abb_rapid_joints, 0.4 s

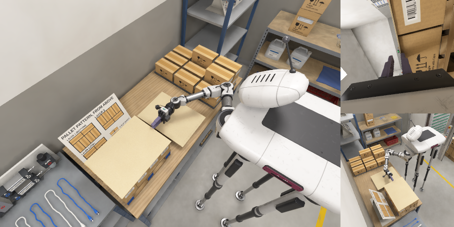R joints 70 81 -100 127 -10 32 -4, 615 186 1074, 1 100 0, 0 0 -100, 20. Torso joints 684. Base. Camera 173 598 2081, 34 -45 -83, -79 -61 0
MoveAbsJ [70.4,80.6,-100.5,126.8,-9.9,31.9,-4.4], vmax, fine, tool0;
g_MoveTo 19.9;
Set_torso [684.2];
Set_base [0.0,0.0,0.0];

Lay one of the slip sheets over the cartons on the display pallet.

MoveAbsJ [70.2,80.7,-100.3,126.9,-9.9,31.6,-4.3], vmax, fine, tool0;
Set_base [-0.2,-0.1,0.0];
